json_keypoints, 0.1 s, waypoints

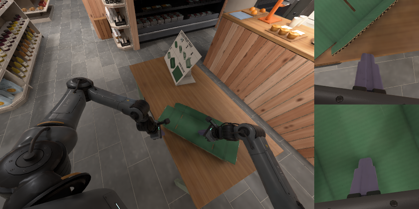R 567 -25 19, 1 43 -91, 100 -3 0, 0. L 386 156 45, 32 -28 -91, -67 -74 0, 0. Base. Camera 212 46 706, 40 36 -84, 66 -75 0
{"right": {"points": [565.6, -75.8, 128.0, 556.8, -24.5, 19.4, 576.8, -25.0, 19.4]}, "left": {"points": [347.7, 190.5, 154.1, 378.9, 148.9, 45.4, 392.4, 163.7, 45.5]}, "base": [0.0, 0.0, 0.000]}

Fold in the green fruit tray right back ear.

{"right": {"points": [563.4, -75.3, 119.4, 556.2, -24.3, 10.6, 576.5, -25.2, 10.7]}, "left": {"points": [369.3, 199.0, 154.1, 400.7, 157.8, 45.3, 414.6, 173.6, 45.4]}}
